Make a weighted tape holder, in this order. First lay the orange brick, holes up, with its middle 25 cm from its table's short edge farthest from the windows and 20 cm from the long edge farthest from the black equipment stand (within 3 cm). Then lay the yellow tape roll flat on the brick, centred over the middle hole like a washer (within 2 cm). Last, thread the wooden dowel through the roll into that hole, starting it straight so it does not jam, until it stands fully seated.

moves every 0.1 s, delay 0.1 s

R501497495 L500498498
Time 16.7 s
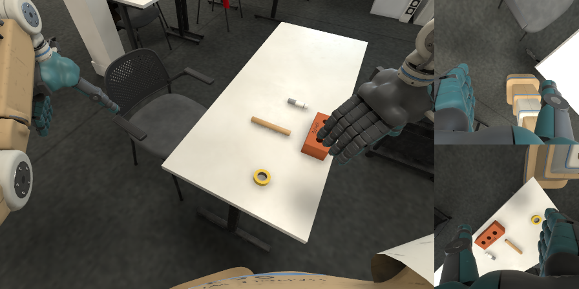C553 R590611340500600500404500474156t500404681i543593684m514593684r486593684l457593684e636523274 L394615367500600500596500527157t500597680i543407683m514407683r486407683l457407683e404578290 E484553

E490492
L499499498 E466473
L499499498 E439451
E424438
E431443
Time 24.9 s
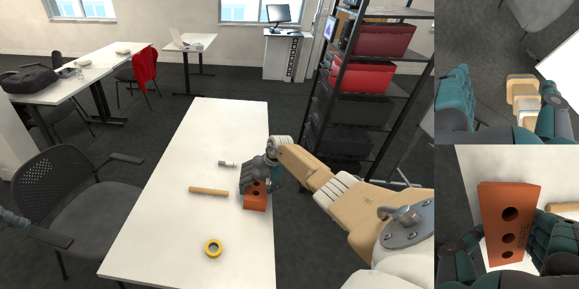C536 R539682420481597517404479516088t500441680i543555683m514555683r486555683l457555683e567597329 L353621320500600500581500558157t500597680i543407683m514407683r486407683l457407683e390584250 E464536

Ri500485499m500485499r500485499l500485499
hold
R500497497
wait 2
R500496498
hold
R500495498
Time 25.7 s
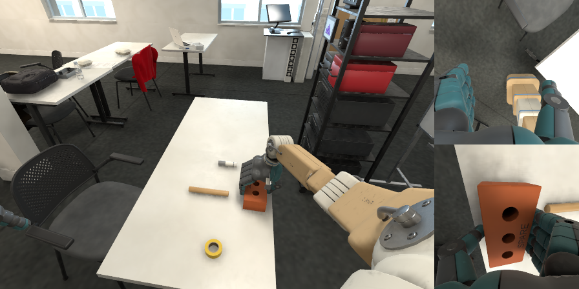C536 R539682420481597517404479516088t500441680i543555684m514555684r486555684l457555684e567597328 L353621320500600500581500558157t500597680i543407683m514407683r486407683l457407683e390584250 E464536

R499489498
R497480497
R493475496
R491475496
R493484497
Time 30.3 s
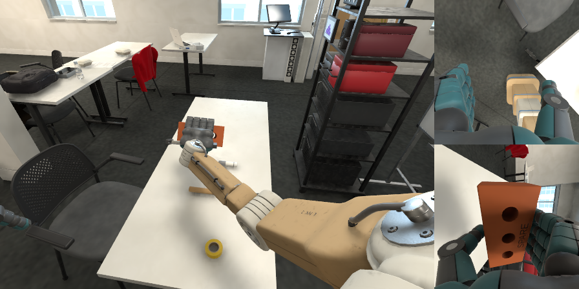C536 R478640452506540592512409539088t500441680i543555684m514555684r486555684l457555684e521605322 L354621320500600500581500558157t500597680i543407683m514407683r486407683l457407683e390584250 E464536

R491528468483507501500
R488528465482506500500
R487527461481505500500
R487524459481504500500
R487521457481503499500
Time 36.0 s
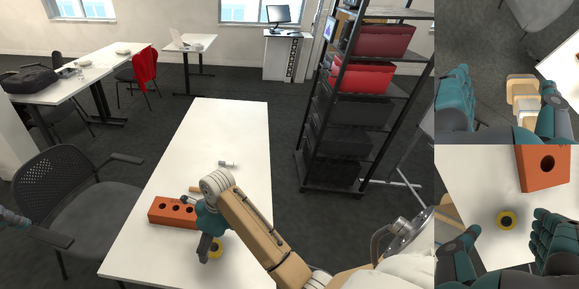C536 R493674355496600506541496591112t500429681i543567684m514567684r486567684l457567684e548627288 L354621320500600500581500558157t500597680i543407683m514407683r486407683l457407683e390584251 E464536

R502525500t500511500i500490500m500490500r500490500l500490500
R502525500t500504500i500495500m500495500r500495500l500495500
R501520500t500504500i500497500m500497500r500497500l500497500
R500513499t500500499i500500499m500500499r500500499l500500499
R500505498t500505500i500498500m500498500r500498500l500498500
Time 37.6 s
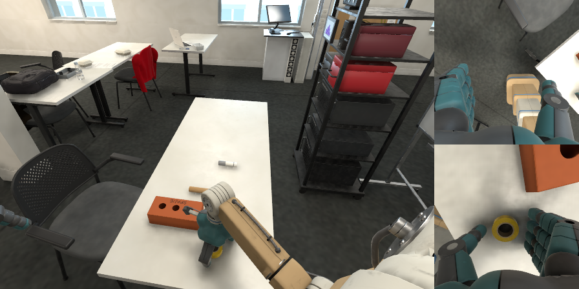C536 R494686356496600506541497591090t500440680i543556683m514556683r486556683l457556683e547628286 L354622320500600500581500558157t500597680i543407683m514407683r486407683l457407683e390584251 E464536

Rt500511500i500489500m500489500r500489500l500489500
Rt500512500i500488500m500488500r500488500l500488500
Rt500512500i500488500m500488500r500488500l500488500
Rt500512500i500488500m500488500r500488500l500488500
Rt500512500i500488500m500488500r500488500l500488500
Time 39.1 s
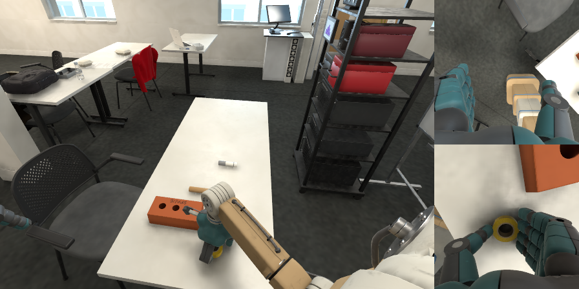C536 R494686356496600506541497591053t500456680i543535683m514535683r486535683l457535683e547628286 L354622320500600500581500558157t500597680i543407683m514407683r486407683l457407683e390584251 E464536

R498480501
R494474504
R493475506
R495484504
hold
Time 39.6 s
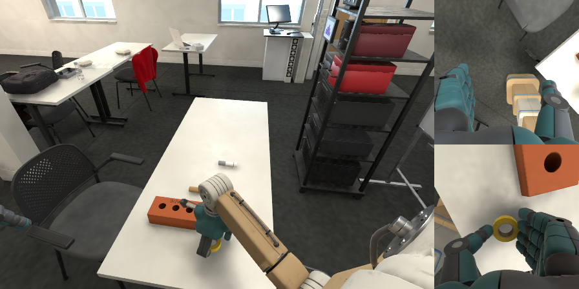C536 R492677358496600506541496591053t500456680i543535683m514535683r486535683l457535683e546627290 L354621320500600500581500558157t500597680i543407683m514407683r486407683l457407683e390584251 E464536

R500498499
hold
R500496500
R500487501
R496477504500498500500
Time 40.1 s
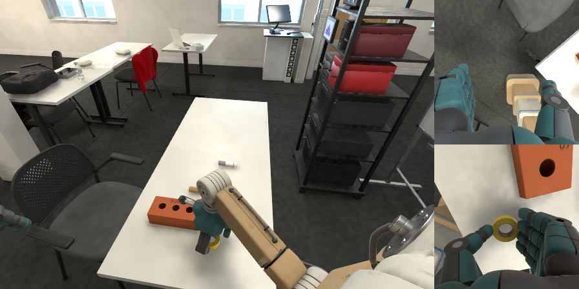C536 R491674358496600506541496591053t500456680i543535683m514535683r486535683l457535683e546626291 L354622320500600500581500558157t500597680i543407683m514407683r486407683l457407683e390584251 E464536

R485478514500493500500
R472484525500488500500
R465489532500485500500
R462490535500484500500
R462491534501483501500
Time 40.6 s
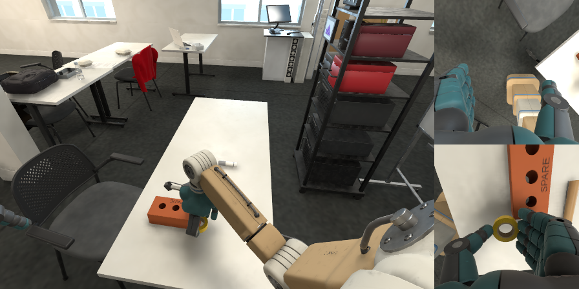C536 R477667372495600504521497598053t500456680i543535683m514535683r486535683l457535683e534619307 L354622320500600500581500558157t500597680i543407683m514407683r486407683l457407683e390584251 E464536

R461491534501483501500
R463492532501484501500
R465493530502486501500
R475502521502490501500
R485512512502493501500
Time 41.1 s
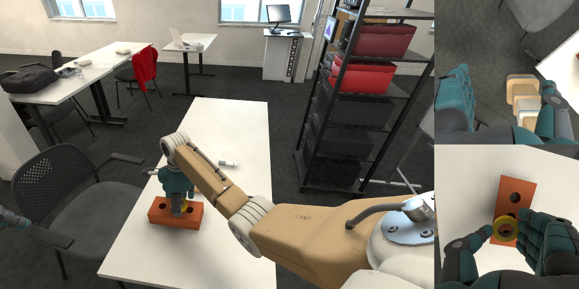C536 R459666388493600503494497600053t500456680i543535683m514535683r486535683l457535683e517604322 L354622320500600500581500558157t500597680i543407683m514407683r486407683l457407683e391584250 E464536

R495516503
R499512499
R501506498
hold
hold
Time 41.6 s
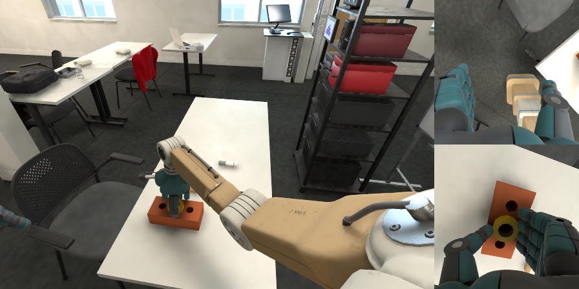C536 R457671390493600504491496599053t500456680i543535683m514535683r486535683l457535683e515603322 L354621320500600500581500558157t500597680i543407683m514407683r486407683l457407683e391584251 E464536

Rt500507499i500497499r500497499l500497499
Rt500502500i500499500m500499500r500499500l500499500
Rt500499500i500501500m500501500r500501500l500501500
Rt500499500i500501500m500501500r500501500l500501500
Rt500498500i500502500m500502500r500502500l500502500
Rt500497500i500503500m500503500r500503500l500503500
Rt500494500i500507500m500508500r500507500l500507500
Rt500489500i500511500m500513500r500511500l500511500
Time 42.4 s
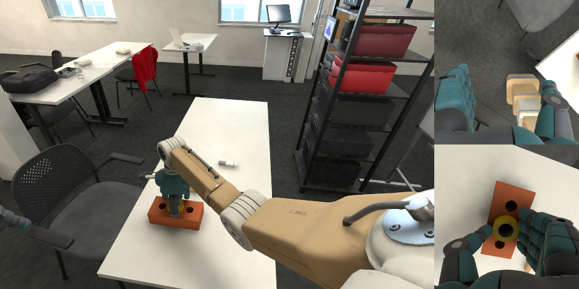C536 R457671390493600504491496599059t500454680i543539684m514539684r486539684l457539684e515603322 L354621320500600500581500558157t500597680i543407683m514407683r486407683l457407683e391584251 E464536

Rt500488500i500509500m500510500r500509500l500509500
Rm500505500
Rt500498500m500502500
Rt500503500
Rt500504500
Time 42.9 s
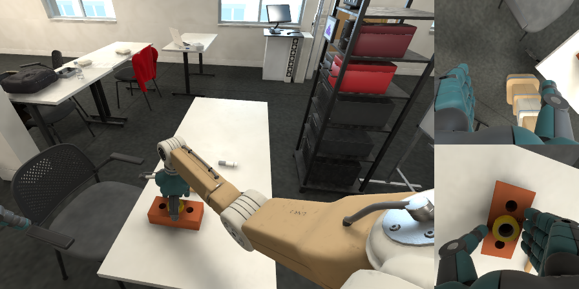C536 R457671390493600504491495599076t500446680i543548684m514548684r486548684l457548684e515603322 L354621320500600500581500558157t500597680i543407683m514407683r486407683l457407683e391584251 E464536

hold
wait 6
R502486498
R503474500
R506464508500502500500
R509460516499504499500
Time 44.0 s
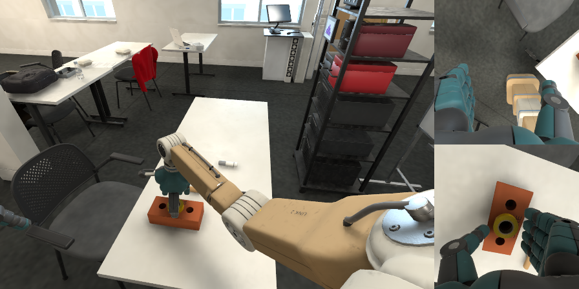C536 R458665390492600504491495599075t500447680i543548684m514548684r486548684l457548684e516602323 L354622320500600500581500558157t500597680i543407683m514407683r486407683l457407683e391584251 E464536

R513458523499506498500
R515459526500507498500
R517460528500507498500
R516461529500506498500
R515461530500506498500
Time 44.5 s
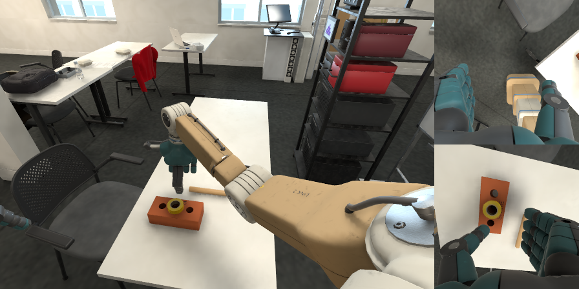C536 R465644404496600504503496600075t500447680i543548684m514548684r486548684l457548684e517588335 L354621320500600500581500558157t500597680i543407683m514407683r486407683l457407683e391584250 E464536

R514461529501507498500
R514461527501507498500
R513464524501506498500
R513469519501505499500
R511476514501503499500
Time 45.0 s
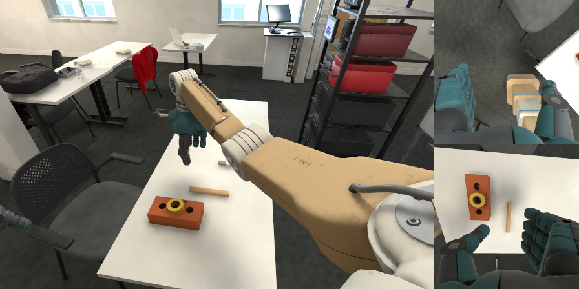C536 R472625419500600504514496599075t500447680i543548684m514548684r486548684l457548684e514568345 L354621320500600500581500558157t500597680i543407683m514407683r486407683l457407683e391584250 E464536

R507486506501502499500
hold
hold
hold
hold
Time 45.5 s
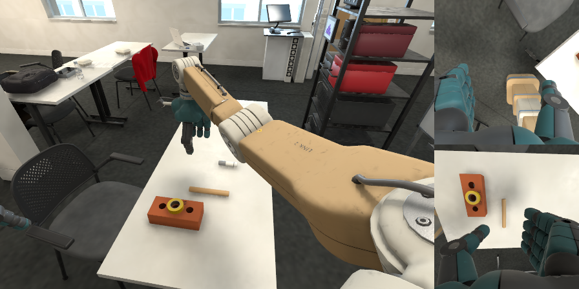C536 R474621423501600505517495598075t500447680i543548684m514548684r486548684l457548684e514564346 L354621320500600500581500558157t500597680i543407683m514407683r486407683l457407683e391584250 E464536

R502500496 L500501498
R502504496e493497501 L500506498e500501505
R502511495e493505501 L501513498e499509505
R502517495e493510501 L501518499e499514505
R501520496e493511501 L500522499e500515505
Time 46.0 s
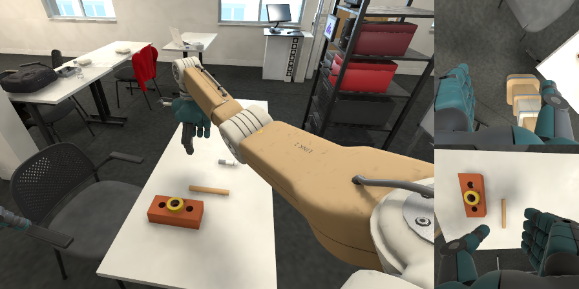C536 R474621423501600505517495598075t500447680i543548684m514548684r486548684l457548684e514566346 L354622320500600500581500558157t500597680i543407683m514407683r486407683l457407683e391586250 E464536

R501523496e492511501 L500525499e500516504
R501521496e492511501 L500523498e500516504
R502519496e493511501 L500520498e499515505
R502516496e493511502 L500518497e499514505
R502515496e493510502 L501518498e499514505
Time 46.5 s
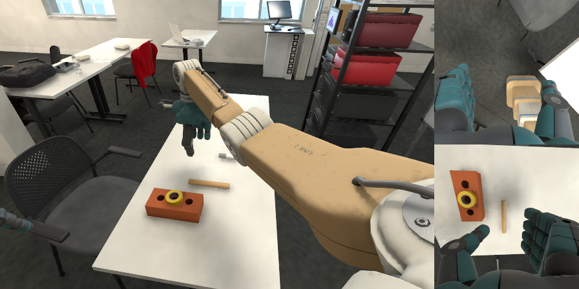C536 R475623422501600505517495598075t500447680i543548684m514548684r486548684l457548684e515567345 L354624319500600500581500558157t500597680i543407683m514407683r486407683l457407683e391587250 E464536

R501517496e492510502 L501521498500500499500e499514505
R501518496e492511502 L501521498e499514506
R501517496e493511502 L500520498e499514506
R501516496e493511502 L500519498499500500500e500514506
R501516497e493511502 L501520498e499515506
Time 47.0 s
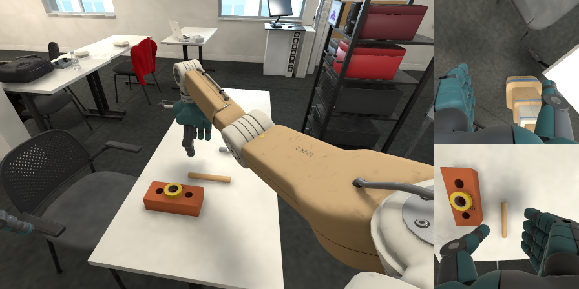C536 R475623422501600505517495598075t500447680i543548684m514548684r486548684l457548684e515568345 L355626319501600499581500558157t500597680i543407683m514407683r486407683l457407683e391587249 E464536

R501518497e493513502 L501522498e499517506
R501518497e493513502 L501524498e499518505
R501518496e493513502 L501524498500500499500e499517505
R501517496e493513502 L501522498499500499500e499516505
R501516497e493514502 L500521497e499516506
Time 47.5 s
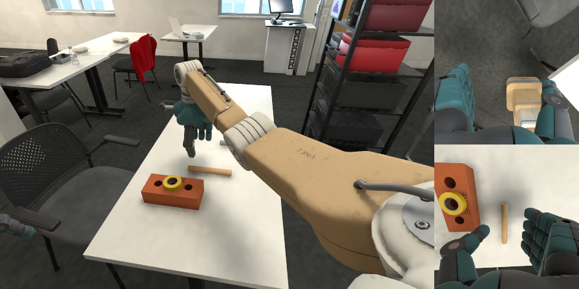C536 R476623421501600505517495598075t500447680i543548684m514548684r486548684l457548684e516570345 L356628318502600498581500558157t500597680i543407683m514407683r486407683l457407683e392589249 E464536

R500517497e493514503 L501523498e499517505
R500517497e493514503 L501524498500500499500e499517505
R501517497e494515503 L501523498499500499500e499517505
R501513497e495515503 L500519498e498517506
R501508497e494511503 L501514498e498514506
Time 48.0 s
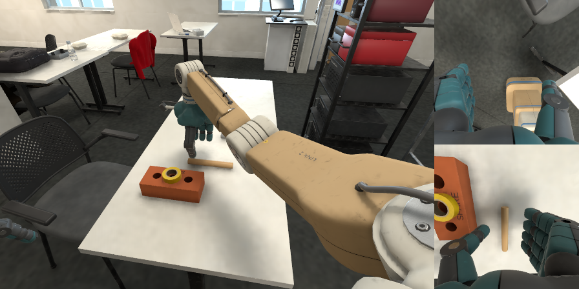C536 R477622420501600505517495598075t500447680i543548684m514548684r486548684l457548684e518571345 L357630316503600496581500558157t500597680i543407683m514407683r486407683l457407683e392590248 E464536

R501502497e494502503 L500506498e498505505
L500500498
hold
L501500498
hold
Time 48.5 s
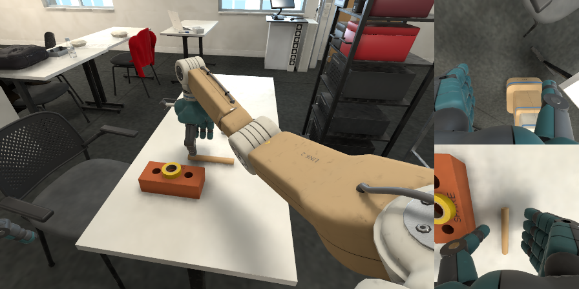C536 R477620419501600505517495598075t500447680i543548684m514548684r486548684l457548684e519570345 L357629315503600496581500558157t500597680i543407683m514407683r486407683l457407683e392588247 E464536

R500499498i500499500m500499500r500499500l500499500
R500506498t500505500i500495500m500495500r500495500l500495500
R500517497
R500527496t500505500i500495500m500495500r500495500l500495500
R499530497t500505500i500496500m500496500r500496500l500496500
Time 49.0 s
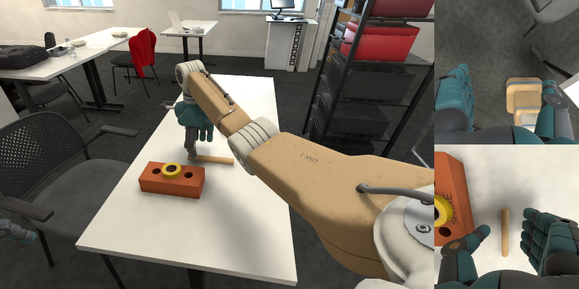C536 R477626419501600505517495598068t500450680i543544684m514544684r486544684l457544684e518572344 L357630315503600496581500558157t500597680i543407683m514407683r486407683l457407683e392589247 E464536

R500527497500499500500t500505500
R501519496t500501500i500499500m500499500r500499500l500499500
R501509496t500504500i500498500m500498500r500498500l500498500
Rt500501500i500499500m500499500r500499500l500499500
Rt500504500i500498500m500498500r500498500l500498500
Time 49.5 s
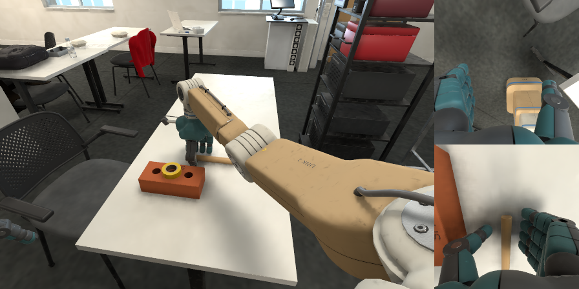C536 R477636419501600504516496599061t500454680i543541684m514541684r486541684l457541684e517574343 L357629315503600496581500558157t500597680i543407683m514407683r486407683l457407683e392589248 E464536

Rt500508499i500496499m500496499r500496499l500496499
Rt500500501i500499500m500499500r500499500l500499500
R501501498t500505501i500495500m500495500r500495500l500495500
Rt500509500i500490500m500490500r500490500l500490500
Rt500512500i500488500m500488500r500488500l500488500
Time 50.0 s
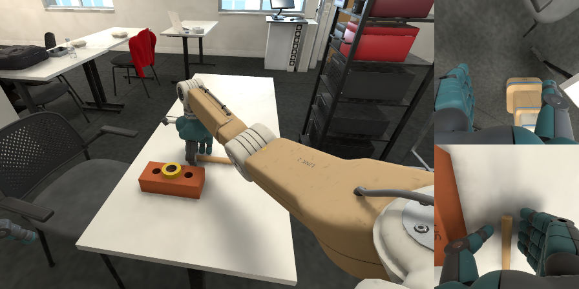C536 R476636419501600504516496599054t500457680i543537683m514537683r486537683l457537683e517573343 L357630316503600496581500558157t500597680i543407683m514407683r486407683l457407683e392588248 E464536

Rt500512500i500488500m500488500r500488500l500488500
Rt500512500i500488500m500488500r500488500l500488500
Rt500512500i500488500m500488500r500488500l500488500
Rt500511500i500495500m500495500r500495500l500495500
Rt500511500i500495500m500495500r500495500l500495500
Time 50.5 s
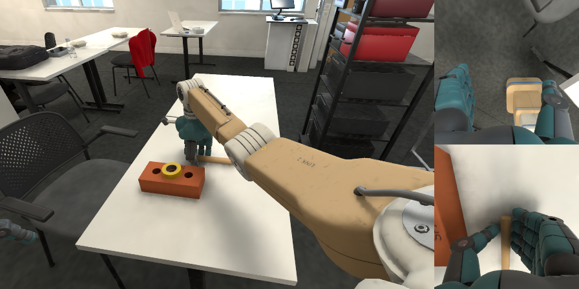C536 R476636419501600504516496599022t500471680i543519684m514519684r486519684l457519684e517573343 L357630316503600496581500558157t500597680i543407683m514407683r486407683l457407683e392588248 E464536

Rt500504498i500498499m500498499r500498499l500498499
Rt500514494i500493497m500493497r500493497l500493497
Rt500523489i500489495m500488495r500489495l500489495
Rt500525489i500489496r500488496l500489496
Rt500525490i500489496m500488496r500488496l500488496
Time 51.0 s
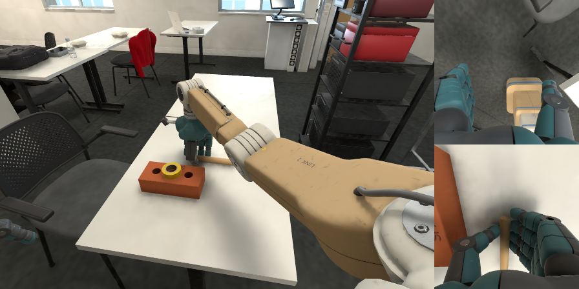C536 R476637419501600504516496599018t500474679i543517683m514517683r486517683l457517683e517574343 L357630316503600496581500558157t500597680i543407683m514407683r486407683l457407683e392588248 E464536

hold
hold
R502490497
R501480496
R497471493
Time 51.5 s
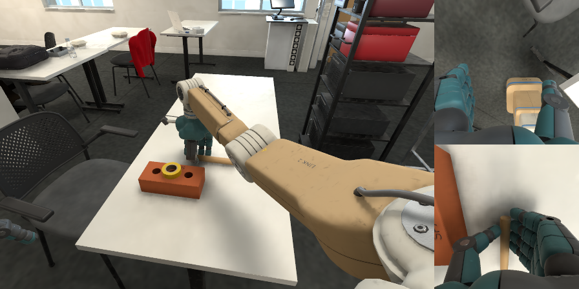C537 R477633418501600505516495599017t500474679i543517683m514518683r486517683l457517683e518574342 L357630315503600496581500558157t500597680i543407683m514407683r486407683l457407683e393588247 E464536

R495471490
R496481492
R499492495
hold
hold
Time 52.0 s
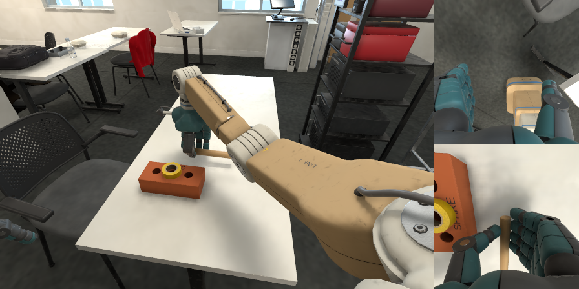C536 R475626416501600505516495599017t500474679i543517683m514518683r486517683l457517683e518574343 L357630315503600496581500558157t500597680i543407683m514407683r486407683l457407683e393589247 E464536

R500491495500499504500
R499483493499498509500
R500477490498497513500
R499474488498495516500
R498472487498495518500
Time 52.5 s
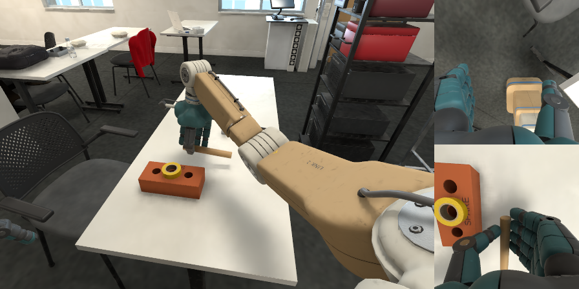C536 R474618413483599503511499599017t500474679i543517683m514517683r486517683l457517683e528577343 L357630315503600496581500558157t500597680i543407683m514407683r486407683l457407683e392589247 E464536

R497472487497495518500
R497474488497495518500
R496475488497494518500
R497476487497494518500
R496476487497495519500
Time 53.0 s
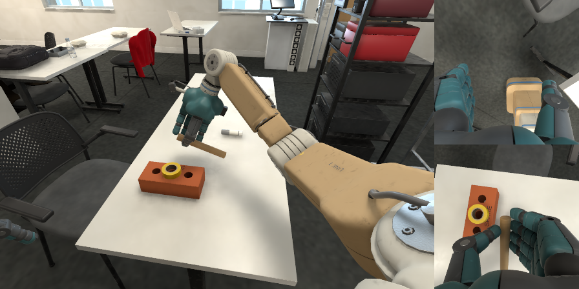C536 R471605407453588496501504600017t500474679i543517683m514517683r486517683l457517683e544578344 L357630315503600496581500558157t500597680i543407683m514407683r486407683l457407683e392588247 E464536

R496477487497495519500
R496478487497495519500
R497479487498495518500
R497479487498495518500
R497480488497494519500
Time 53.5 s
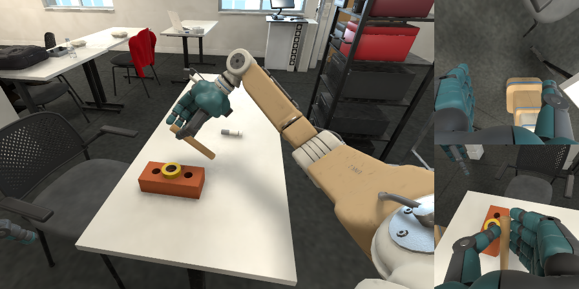C536 R468594400427568488489507599017t500474679i543517683m514517683r486517683l457517683e557579342 L357630315503600496581500558157t500597680i543407683m514407683r486407683l457407683e392588247 E464536

R497482488497494519500
R497484487498495518500
R497485487498495518500
R497485487498495518500
R496486487497495518500
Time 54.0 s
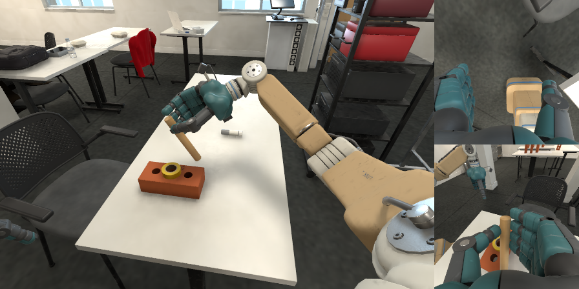C536 R466585394411539477477505597017t500474679i543517683m514517683r486517683l457517683e564582339 L357630315503600496581500558157t500597680i543407683m514407683r486407683l457407683e392588248 E464536

R495487487497495518500
R494488488498495518500
R495489488498495517500
R495491489498495516500
R496498490498496513500t500523491m500487495r500487495l500488495
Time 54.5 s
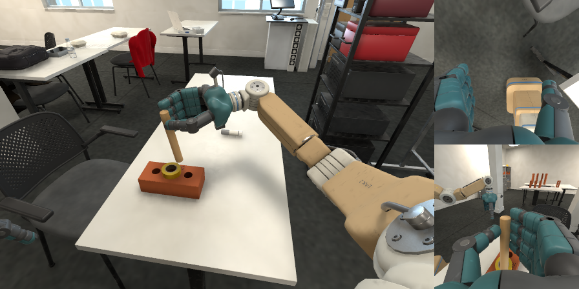C536 R463580389406509468468500595017t500474679i543517683m514517683r486517683l457517683e563588336 L357630315503600496581500558157t500597680i543407683m514407683r486407683l457407683e392588248 E464536

R497506492499497509500
R499510495500499505500
R500510497
R501506498500500500500
hold
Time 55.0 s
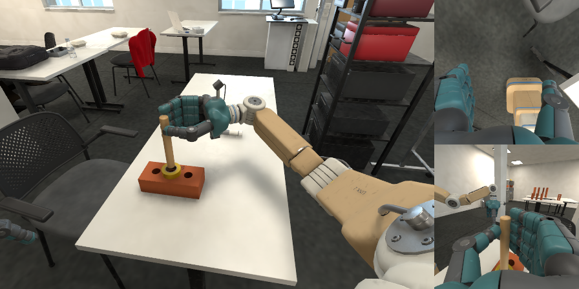C536 R463584387406500465465498594017t500474679i543517683m514517683r486517683l457517683e560592334 L357630315503600496581500558157t500597680i543407683m514407683r486407683l457407683e392588248 E464536

hold
hold
hold
R499498499
hold
hold
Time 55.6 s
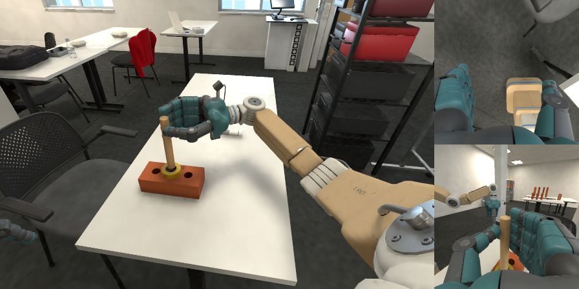C536 R462584387406500465465498594017t500474679i543517683m514517683r486517683l457517683e560591335 L357630315503600496581500558157t500597680i543407683m514407683r486407683l457407683e392588248 E464536

hold
R499504498
R499510498
R500511498499500500500
R501509497
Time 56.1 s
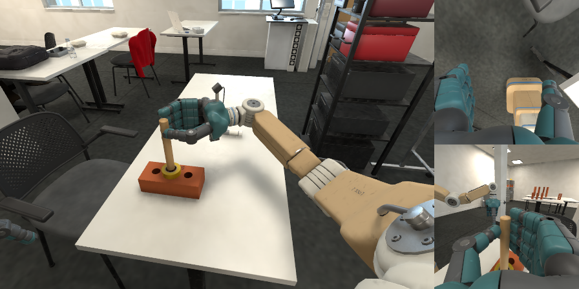C536 R462588387406500465465498594017t500474679i543517683m514517683r486517683l457517683e559593334 L357630315503600496581500558157t500597680i543407683m514407683r486407683l457407683e392588248 E464536

R501504497
hold
hold
R500500499
R500503500
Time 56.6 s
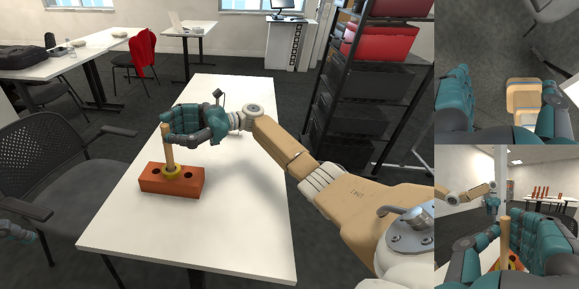C536 R462590387406500465465498594017t500474679i543517683m514517683r486517683l457517683e559593334 L357630315503600496581500558157t500597680i543407683m514407683r486407683l457407683e392588248 E464536

R500504499
R500502498
R500500497
hold
hold
